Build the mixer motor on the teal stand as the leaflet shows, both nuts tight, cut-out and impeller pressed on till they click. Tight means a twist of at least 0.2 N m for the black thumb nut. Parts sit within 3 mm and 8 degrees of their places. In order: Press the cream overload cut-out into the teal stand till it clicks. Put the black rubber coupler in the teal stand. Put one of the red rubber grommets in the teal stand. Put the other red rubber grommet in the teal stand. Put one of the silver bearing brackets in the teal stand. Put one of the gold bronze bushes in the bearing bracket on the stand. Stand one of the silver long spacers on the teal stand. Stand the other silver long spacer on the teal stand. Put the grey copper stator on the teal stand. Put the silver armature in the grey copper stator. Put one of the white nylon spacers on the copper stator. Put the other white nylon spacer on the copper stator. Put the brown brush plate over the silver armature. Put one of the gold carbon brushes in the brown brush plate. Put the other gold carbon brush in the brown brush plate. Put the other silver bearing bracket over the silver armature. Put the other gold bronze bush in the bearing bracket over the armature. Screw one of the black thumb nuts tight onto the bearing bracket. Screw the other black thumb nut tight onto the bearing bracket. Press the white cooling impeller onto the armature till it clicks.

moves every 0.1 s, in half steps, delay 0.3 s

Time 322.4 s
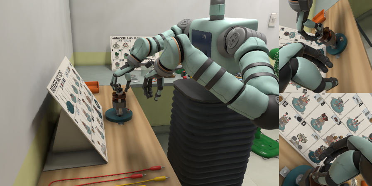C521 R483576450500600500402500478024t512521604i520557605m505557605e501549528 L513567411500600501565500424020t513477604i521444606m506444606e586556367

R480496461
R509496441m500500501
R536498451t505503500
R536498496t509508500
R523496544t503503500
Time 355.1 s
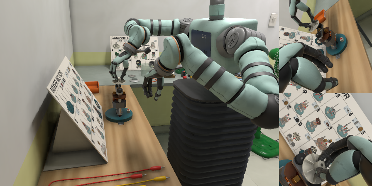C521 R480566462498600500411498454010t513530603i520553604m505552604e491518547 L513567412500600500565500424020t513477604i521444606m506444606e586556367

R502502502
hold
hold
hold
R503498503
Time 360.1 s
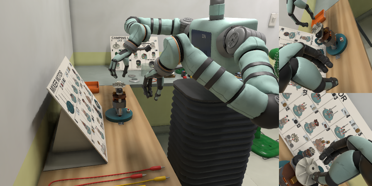C521 R480564462498600500411498454025t513521604i520558605m506558606e492515547 L513567412500600500565500424020t513477604i521444606m506444606e586556367

R513500571500472500500
R512502581500468500500
R513502587500466498500
R515502588502466498500
R515502588502466498500
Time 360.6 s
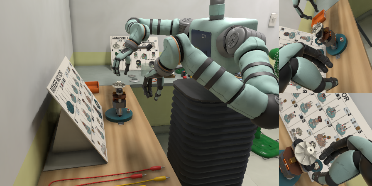C521 R482564474497600499421497439025t513521604i520558605m506558606e492517560 L513567412500600500565500424020t513477604i521444606m506444606e586556367

R515502588501466496500
R515502588501464496500
R513502587500464498500
R513502585500466498500
R511502576500470498500
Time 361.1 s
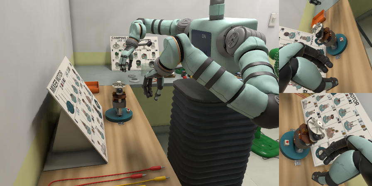C521 R486565498499600500445499417025t513521604i520558605m506558606e503518589 L513566412500600500565500424020t513477604i521444606m506444606e586556367

R510500562500476498500
R507500543500482498500
R504498526500490498500
R503498513502496500500
hold
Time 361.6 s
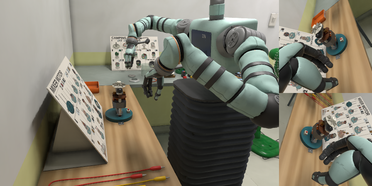C521 R489566517499600499470499405025t513521604i520558605m506558606e519513608 L513566412500600500565500424020t513477604i521444606m506444606e586556367

hold
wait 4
R502498498
hold
hold
hold
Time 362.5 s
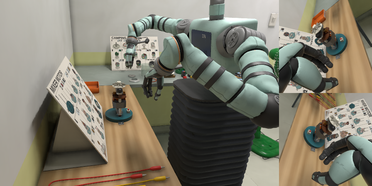C521 R489566520499600500473500404025t513521604i520558605m506558606e522512609 L513566412500600500565500424020t513477604i521444606m506444606e586556367

hold
hold
hold
hold
hold
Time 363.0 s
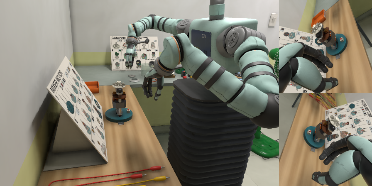C521 R489567520499600500473500404025t513521604i520558605m506558606e522512609 L513566412500600500565500424020t513477604i521444606m506444606e586556367

hold
hold
hold
hold
hold
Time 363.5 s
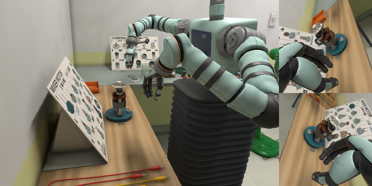C521 R489567520499600500473500404025t513521604i520558605m506558606e522512609 L513566412500600500565500424020t513477604i521444606m506444606e586556367

done
